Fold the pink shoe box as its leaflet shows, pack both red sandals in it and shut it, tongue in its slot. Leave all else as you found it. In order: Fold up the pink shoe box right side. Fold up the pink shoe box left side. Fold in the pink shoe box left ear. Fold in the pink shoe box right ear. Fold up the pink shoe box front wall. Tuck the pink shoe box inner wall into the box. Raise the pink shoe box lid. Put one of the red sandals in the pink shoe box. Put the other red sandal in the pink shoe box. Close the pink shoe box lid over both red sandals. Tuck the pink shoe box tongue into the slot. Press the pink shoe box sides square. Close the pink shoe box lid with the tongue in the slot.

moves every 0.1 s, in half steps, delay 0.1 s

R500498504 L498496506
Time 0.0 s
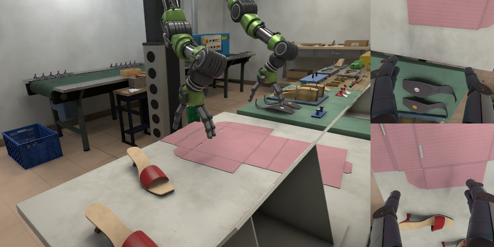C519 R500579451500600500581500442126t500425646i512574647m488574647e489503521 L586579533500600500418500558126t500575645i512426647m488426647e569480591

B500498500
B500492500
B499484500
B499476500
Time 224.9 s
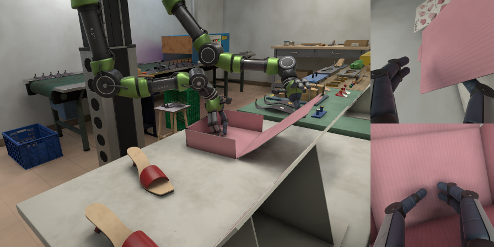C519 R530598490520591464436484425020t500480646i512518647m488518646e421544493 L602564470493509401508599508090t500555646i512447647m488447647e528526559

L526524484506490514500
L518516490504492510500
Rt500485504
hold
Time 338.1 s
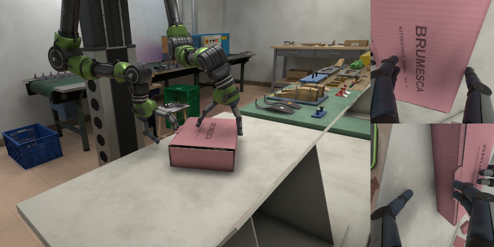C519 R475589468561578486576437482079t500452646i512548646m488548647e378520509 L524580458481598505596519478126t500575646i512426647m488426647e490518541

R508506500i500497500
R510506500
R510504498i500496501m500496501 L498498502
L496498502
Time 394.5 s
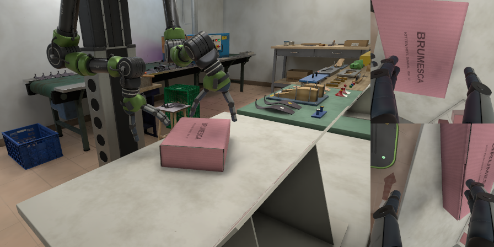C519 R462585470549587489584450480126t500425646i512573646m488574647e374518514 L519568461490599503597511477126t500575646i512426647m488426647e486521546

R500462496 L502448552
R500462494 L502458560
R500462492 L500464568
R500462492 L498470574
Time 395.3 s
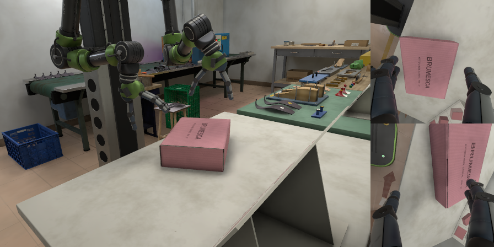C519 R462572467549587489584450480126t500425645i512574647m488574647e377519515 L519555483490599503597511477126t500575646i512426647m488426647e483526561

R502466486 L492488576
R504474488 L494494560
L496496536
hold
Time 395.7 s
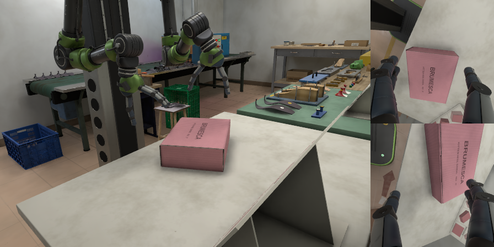C519 R462566464549586489584450480126t500425645i512574647m488574647e380520516 L518553494490599503597511477126t500575646i512426647m488426647e481528571

hold
hold
L498500502
hold
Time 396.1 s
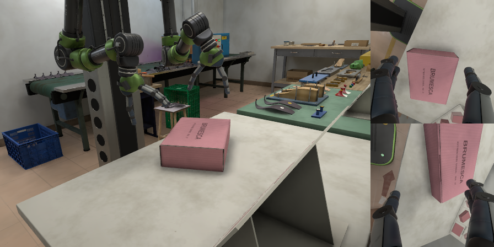C519 R463566464549587489584450480126t500425645i512574647m488574647e380520516 L518553495490599503597511477126t500575646i512426647m488426647e480528572

R498494502 L498494502
R498482502e498482502 L500482502e500482500
R498464502e498464502 L500464500e500464500
R500448502e498448500 L500448502e500450500
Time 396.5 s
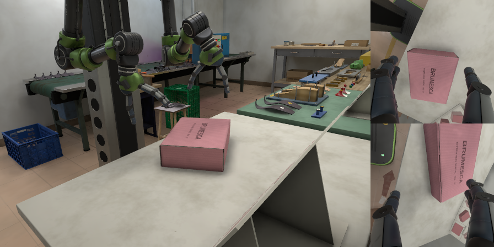C519 R462564464549587488584450480126t500425645i512574647m488574647e380518516 L518550495490599503597511477126t500575646i512426647m488426647e480526572

R498436502e500446500 L498436502e502446496
R498436502e500448500 L498436502e500446498
R500438502e500448500 L498438502e500446498
R500446502e500446500 L498446502e500446500
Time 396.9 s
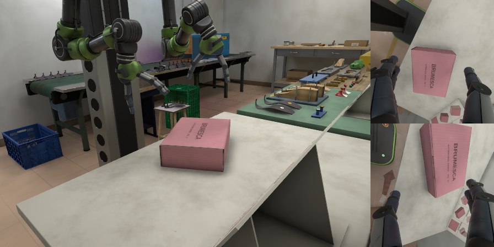C519 R462554464549587488584450480126t500425645i512574647m488574647e380511516 L518541495490599503597511477126t500575646i512426647m488426647e480519572

R500446502e500446500 L500446502e500446500
R498446502e500446502 L500446502e500446500
R498446502e500446502 L500446502e500446500
R498448502e500446502 L498450502e500446502
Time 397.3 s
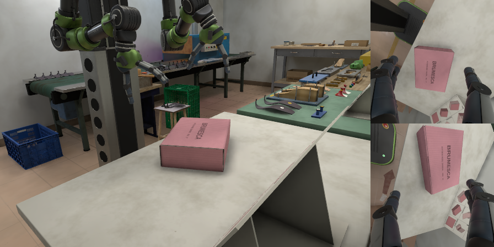C519 R462544464549587489584450480126t500425645i512574647m488574647e380499516 L518531495490599503597511477126t500575646i512426647m488426647e480507572

R500458502e498446502 L498458502e498448506
R500474502e498460502 L498474502e498462506
hold
hold
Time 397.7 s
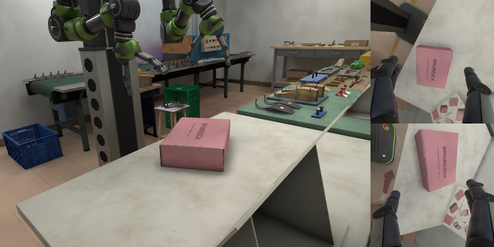C519 R463539464549586488584450480126t500425645i512574647m488574647e380493516 L518526495490599503597511477126t500575646i512426647m488426647e480501572

hold
hold
hold
hold
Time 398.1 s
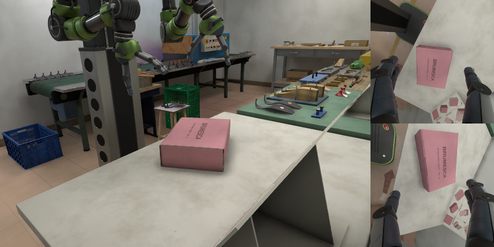C519 R462539464549587489584450480126t500425645i512574647m488574647e380492516 L518526495490599503597511477126t500575646i512426647m488426647e480500573

hold
hold
hold
hold
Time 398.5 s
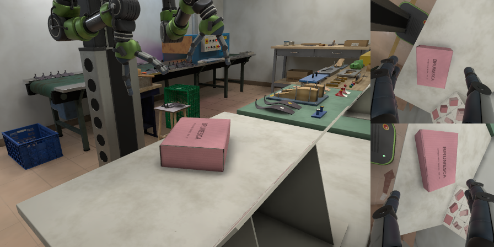C519 R462539464549587488584450480126t500425645i512574647m488574647e380492516 L518525495490599503597511477126t500575646i512426647m488426647e480500573

hold
hold
hold
hold
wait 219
done
